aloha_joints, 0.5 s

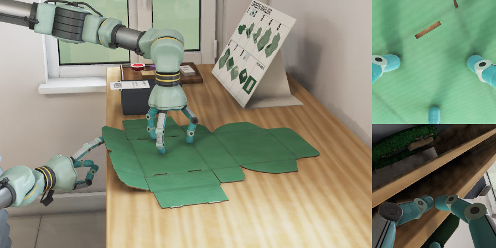R joints 18 20 -72 95 107 25 -128, 433 104 723, 68 72 -13, -34 46 82, 51, tips 0 -10 147, 8 5 147, -69 42 146. L joints 77 5 -84 44 -133 101 15, 630 61 797, -1 0 -100, 99 12 -1, 95, tips 0 55 147, 49 -27 146, -48 -27 147. Torso joints 329. Base. Camera 495 -1341 1355, 12 93 -34, 99 -13 0
[1.339, 0.080, -1.470, 0.773, -2.329, 1.761, 0.267, 0.67, 0.000, 0.055, 0.147, 0.049, -0.027, 0.146, -0.048, -0.027, 0.147, 0.322, 0.349, -1.265, 1.653, 1.869, 0.432, -2.226, 0.36, 0.000, -0.010, 0.147, 0.008, 0.005, 0.147, -0.069, 0.042, 0.146, 0.329, 0.000, 0.000, 0.000]

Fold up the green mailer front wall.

[1.329, 0.078, -1.475, 0.771, -2.336, 1.751, 0.274, 0.68, 0.000, 0.055, 0.147, 0.050, -0.028, 0.147, -0.048, -0.028, 0.147, 0.448, 0.384, -1.380, 1.804, 2.241, 0.590, -2.302, 0.40, 0.000, -0.010, 0.147, 0.008, 0.005, 0.147, -0.080, 0.044, 0.142, 0.329, 0.000, 0.000, 0.000]
